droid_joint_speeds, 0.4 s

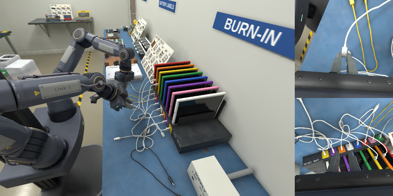R joints 18 9 46 113 -44 37 54, 475 -101 166, 58 21 -79, 0 97 26, 21. L joints 15 39 48 84 -34 87 -22, 458 116 101, -20 -11 -97, 86 46 -23, 12. Torso joints 400. Base. Camera 432 -585 607, 20 74 -64, 97 -24 1

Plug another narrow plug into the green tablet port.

[-0.05, 0.03, -0.01, 0.00, -0.04, -0.01, 0.08, 0.81, 0.02, 0.03, -0.06, -0.20, 0.23, 0.09, 0.25, 0.92, 0.000, 0.000, 0.000, 0.000]
